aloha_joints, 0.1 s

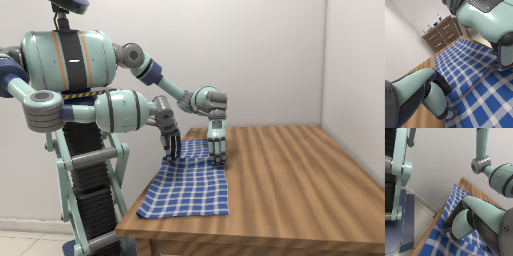R joints 67 -10 -89 69 99 -70 -67, 358 217 785, 0 -1 -100, -76 65 -1, 0, tips 15 34 125, 21 47 125, 6 49 125, -12 47 122. L joints 1 48 -2 111 64 -69 -23, 462 337 773, -1 0 -100, -77 63 1, 37, tips 15 -20 124, 21 -73 125, 4 -72 125, -12 -73 122. Torso joints 361. Camera 1162 -198 1117, -81 53 -25, 56 83 -8
[0.020, 0.841, -0.039, 1.936, 1.112, -1.197, -0.401, 0.38, 0.015, -0.020, 0.124, 0.021, -0.073, 0.125, 0.004, -0.072, 0.125, -0.012, -0.073, 0.122, 1.162, -0.168, -1.552, 1.206, 1.734, -1.221, -1.175, 0.00, 0.015, 0.034, 0.125, 0.021, 0.047, 0.125, 0.006, 0.049, 0.125, -0.012, 0.047, 0.122, 0.361]

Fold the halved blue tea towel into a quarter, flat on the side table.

[0.021, 0.841, -0.040, 1.935, 1.112, -1.198, -0.401, 0.31, 0.015, -0.023, 0.124, 0.021, -0.069, 0.125, 0.004, -0.067, 0.125, -0.013, -0.068, 0.122, 1.161, -0.168, -1.552, 1.206, 1.734, -1.221, -1.175, 0.00, 0.020, 0.076, 0.103, 0.018, 0.025, 0.113, 0.005, 0.037, 0.119, -0.012, 0.047, 0.122, 0.361]
